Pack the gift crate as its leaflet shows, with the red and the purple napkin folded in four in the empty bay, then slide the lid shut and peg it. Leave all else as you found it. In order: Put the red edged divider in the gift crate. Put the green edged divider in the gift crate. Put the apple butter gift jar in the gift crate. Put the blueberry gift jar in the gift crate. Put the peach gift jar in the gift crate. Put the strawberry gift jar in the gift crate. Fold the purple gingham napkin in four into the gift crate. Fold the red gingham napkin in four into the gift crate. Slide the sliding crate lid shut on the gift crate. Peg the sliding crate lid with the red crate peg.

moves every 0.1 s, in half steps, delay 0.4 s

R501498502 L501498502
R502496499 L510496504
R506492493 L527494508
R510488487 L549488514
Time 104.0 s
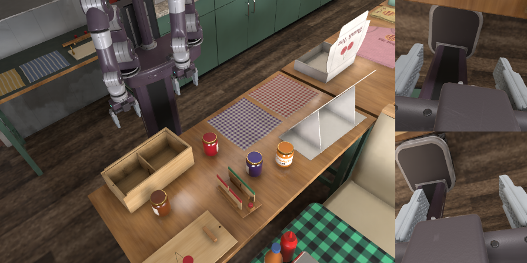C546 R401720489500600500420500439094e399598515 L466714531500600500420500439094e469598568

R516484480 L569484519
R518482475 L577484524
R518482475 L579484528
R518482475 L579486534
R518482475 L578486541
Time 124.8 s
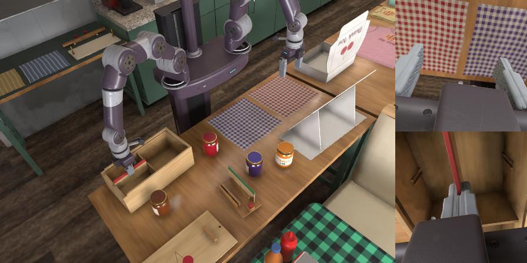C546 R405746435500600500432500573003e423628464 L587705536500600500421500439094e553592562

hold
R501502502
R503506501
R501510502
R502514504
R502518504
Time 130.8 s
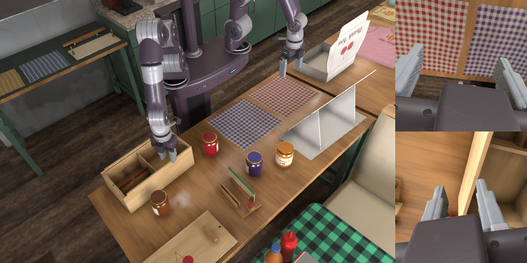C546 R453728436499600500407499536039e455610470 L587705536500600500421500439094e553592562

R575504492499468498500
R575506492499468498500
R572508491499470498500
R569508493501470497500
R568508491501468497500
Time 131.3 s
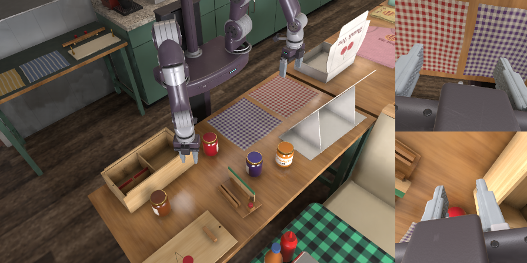C546 R474730433499600500400499506039e468612468 L587705536500600500421500439094e553592562

R567508489499468498500
R567508489499468498500
R566512492499470498500
R565518494499472498503
R563530491499476498500
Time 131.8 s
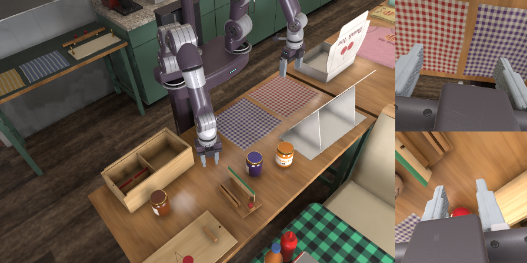C546 R492732431499600500402499479039e477616467 L587705536500600500421500439094e553592562

R560540488499480498494
R555550486499480498500
R549550488499482498500
R536538493499486498500
R522520495498492496500
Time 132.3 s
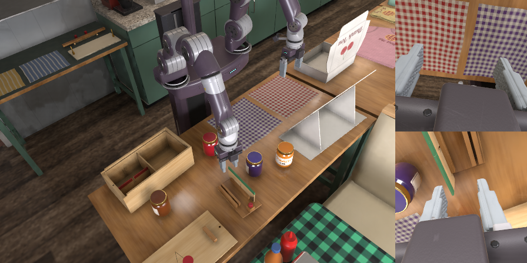C546 R512739427499600500412499453036e490627464 L587705536500600500421500439094e553592562

R510508498499496498500
hold
hold
hold
hold
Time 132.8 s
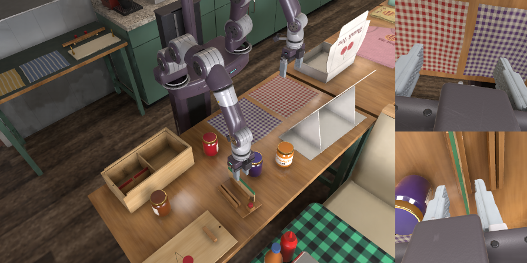C546 R520748425500600500417500444036e496636461 L587705536500600500421500439094e553592562

hold
R496498502
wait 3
R498502501499500498503
R499508503499500498495
R501516502
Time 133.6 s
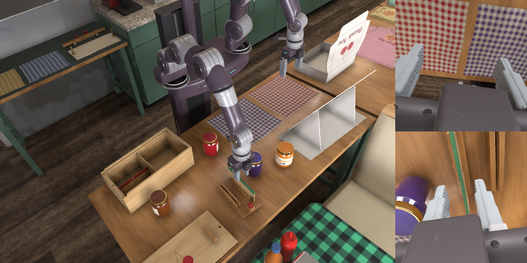C546 R520748425500600500417500444036e496636461 L587705536500600500421500439094e553592562

R502522499498500501494
R499524498
R496524500500500500497
R496522502
R497522503
R499516503
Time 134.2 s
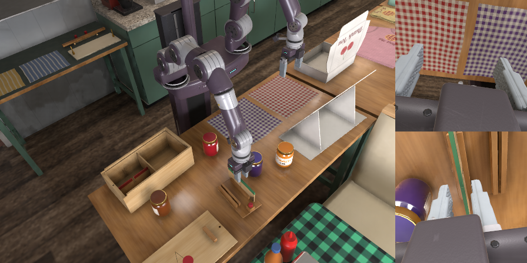C546 R520753425500600500417500444028e497640460 L587705536500600500421500439094e553592562

R498508501
R498504501
R499500503500500500503
hold
R498498501500500500496
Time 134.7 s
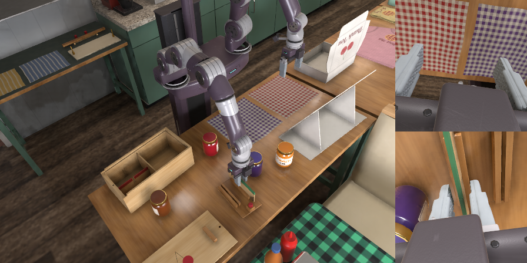C546 R520759425500600500417500444025e497645459 L587705536500600500421500439094e553592562

R498498501
hold
hold
R501498502499500498486
R502498504499500498476
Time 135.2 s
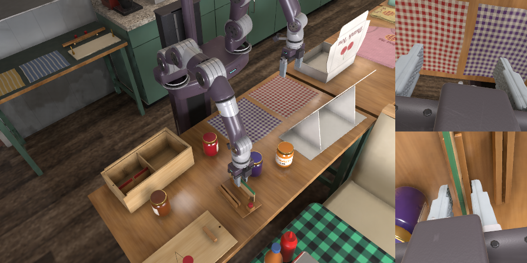C546 R520759425500600500417500444024e497645459 L587705536500600500421500439094e553592562

R501498502
hold
hold
hold
hold
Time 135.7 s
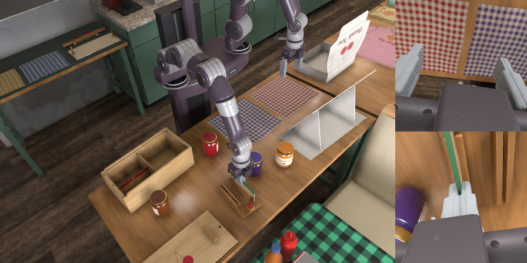C546 R520759425501600500417500444003e497645459 L587705536500600500421500439094e553592562

R498484501
R498466501
R497448503
R497436503
R497428503
R493424505501500502500
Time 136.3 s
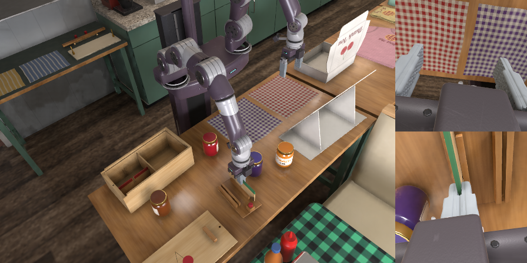C546 R520756425501600499417500444003e497642460 L587705536500600500421500439094e553592562

R487428505
R482442508
R476456506
R469468504501498502500
R459474506501496502500
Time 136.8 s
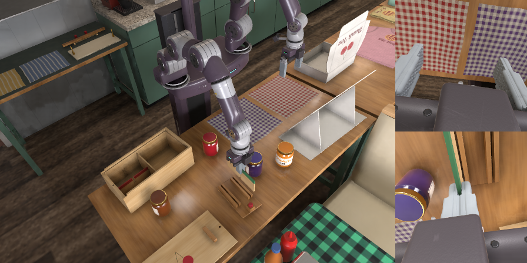C546 R519737426501600499418500443003e493627465 L587705536500600500421500439094e553592562

R449474508500496500500
R440478508500498500500
R432482509501498502500
R425480508501496502500
R422480507
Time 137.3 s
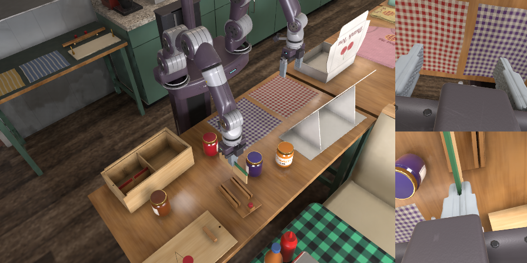C546 R511728427500600499419500442003e488620467 L587705536500600500421500439094e553592562

R421484507501498502500
R421488507501498502500
R419490508501496502500
R417490509e459482500 Le498500501
R421494507499498503500
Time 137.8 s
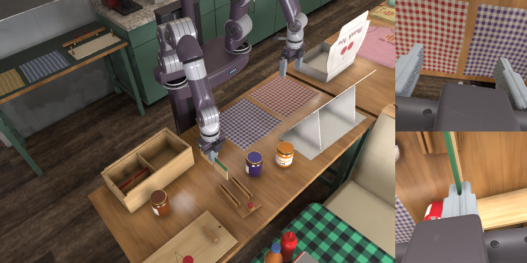C546 R489723429500600499420500439003e474611470 L587705536500600500421500439094e553592562

R425496508499498503500
R426498509501496502500
R424498510
R425498512
R423498513499498503500
